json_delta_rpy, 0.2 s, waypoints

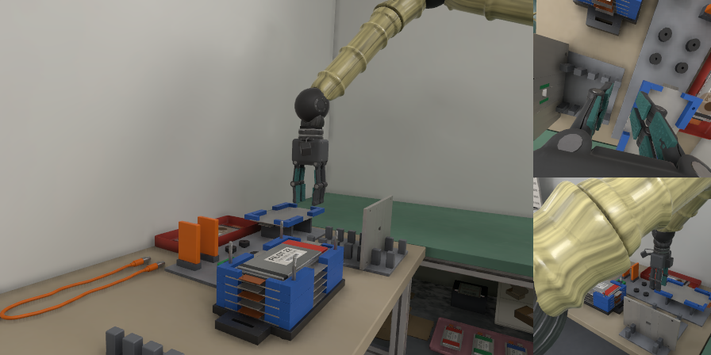R 737 -298 968, -1 0 -100, 96 -28 -1, 40. Base. Camera 596 612 1130, 27 -96 -13, -96 -27 3

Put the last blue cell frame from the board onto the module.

{"arm": {"position": {"x": 2.0, "y": -52.2, "z": -7.3}, "rotation": {"roll": 0.0, "pitch": 0.0, "yaw": -0.5}}}
